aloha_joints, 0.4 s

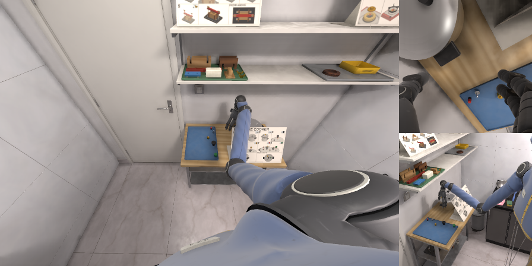R joints 32 14 39 77 -29 -103 -130, 820 -702 180, 16 -5 -99, -45 89 -12, 130, tips 0 -81 177, 15 70 178, -15 73 178. Torso joints 932. Base. Head -26 44. Camera 131 -44 951, 64 -31 -70, -44 -90 0
[0.565, 0.238, 0.677, 1.348, -0.512, -1.797, -2.262, 0.85, 0.000, -0.081, 0.177, 0.015, 0.070, 0.178, -0.015, 0.073, 0.178, 0.932, 0.000, 0.000, 0.000, -0.452, 0.769]

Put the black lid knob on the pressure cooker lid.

[0.508, 0.162, 0.563, 1.407, -0.501, -1.809, -2.160, 0.65, 0.000, -0.066, 0.177, 0.015, 0.051, 0.178, -0.015, 0.053, 0.178, 0.932, 0.000, 0.000, 0.000, -0.450, 0.769]
